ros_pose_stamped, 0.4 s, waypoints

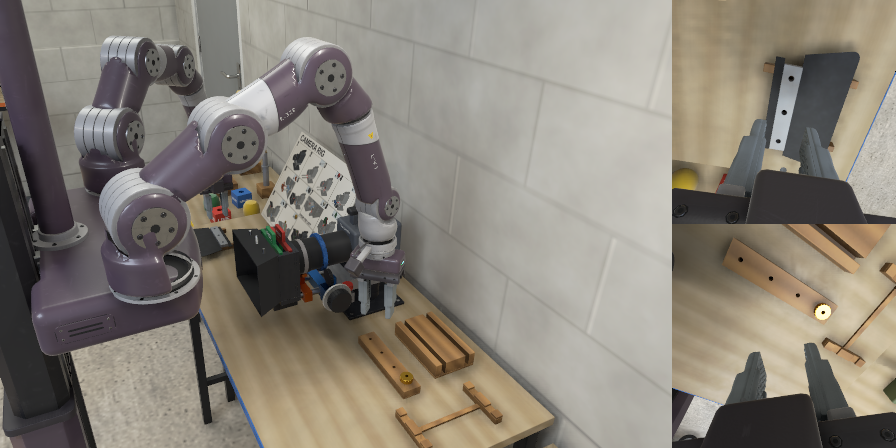R 461 -174 173, 0 -8 -100, 67 -74 6, 38. L 330 510 101, 0 -1 -100, -100 0 0, 34. Base. Camera -11 -923 823, 40 79 -47, 89 -45 1
right_pose: {position: {x: 0.4609, y: -0.1741, z: 0.1733}, orientation: {x: 0.933, y: 0.359, z: -0.015, w: 0.038}}
right_gripper: {position: 0.0383}
left_pose: {position: {x: 0.3298, y: 0.5101, z: 0.1007}, orientation: {x: 0.705, y: -0.709, z: 0.005, w: 0.005}}
left_gripper: {position: 0.0340}
base: {forward: 0.0000, left: 0.0000, turn_left: 0.000}

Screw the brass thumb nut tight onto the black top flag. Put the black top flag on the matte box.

right_pose: {position: {x: 0.5007, y: -0.2377, z: 0.0704}, orientation: {x: 0.867, y: 0.498, z: 0.001, w: -0.002}}
left_pose: {position: {x: 0.3288, y: 0.5158, z: 0.0751}, orientation: {x: 0.705, y: -0.709, z: -0.001, w: -0.002}}
base: {forward: 0.0000, left: 0.0001, turn_left: 0.000}
